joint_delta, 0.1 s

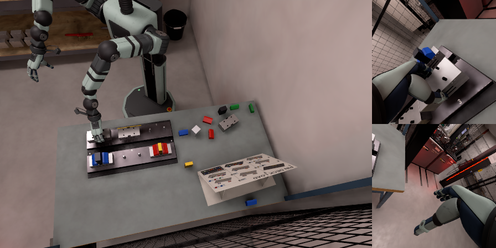R joints 153 19 32 109 38 -9 -9, 539 -160 1178, 0 0 -100, 100 0 0, 81, tips 13 -10 103, 18 89 104, 3 90 105, -11 90 102. L joints 119 -12 10 84 35 -11 46, 604 187 975, 1 -1 -100, -70 -71 0, 50, tips 12 -8 105, 17 -71 105, 3 -71 105, -11 -72 102. Torso joints 820. Base. Camera 753 757 2129, -38 -17 -91, -55 83 8

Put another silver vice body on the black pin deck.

R501501500502500501500500 L480502498491497511504485t502465490i500520497m501513498r501506499 B500500500
